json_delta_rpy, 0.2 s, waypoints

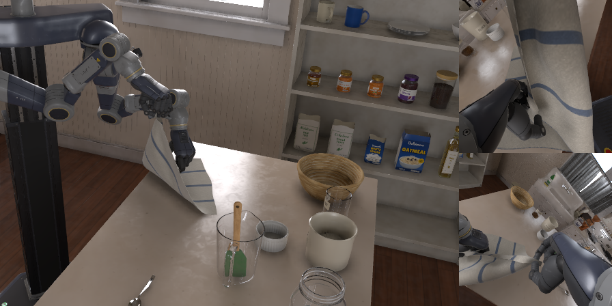R 339 295 260, 9 -1 -100, 64 77 5, 0, tips 18 37 106, 19 50 107, 6 45 62, -10 43 56, -22 42 51. L 234 392 12, -18 -19 -96, -97 -10 20, 18, tips 17 -23 106, 17 -68 108, 6 -44 74, -10 -40 66, -21 -39 59. Camera 1602 -218 904, -75 46 -48, 48 87 7

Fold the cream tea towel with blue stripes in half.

{"right": {"position": {"x": 0.0, "y": 0.0, "z": 0.1}, "thumb": {"thumb_x": 3.8, "thumb_y": 22.8, "thumb_z": -15.8}, "index": {"index_x": 5.0, "index_y": -19.6, "index_z": -16.1}, "middle": {"middle_x": -0.1, "middle_y": -0.3, "middle_z": 0.6}, "ring": {"ring_x": -0.4, "ring_y": -0.4, "ring_z": 0.0}, "little": {"little_x": 0.5, "little_y": -0.4, "little_z": 0.6}}, "left": {"position": {"x": 0.0, "y": -1.1, "z": 0.3}, "grip": 0.14, "thumb": {"thumb_x": 0.0, "thumb_y": -3.0, "thumb_z": 0.0}, "index": {"index_x": 0.0, "index_y": 5.0, "index_z": 0.0}, "middle": {"middle_x": 0.0, "middle_y": 0.0, "middle_z": 0.1}, "ring": {"ring_x": -0.1, "ring_y": 0.0, "ring_z": -0.1}, "little": {"little_x": 0.3, "little_y": 0.0, "little_z": 0.0}}}
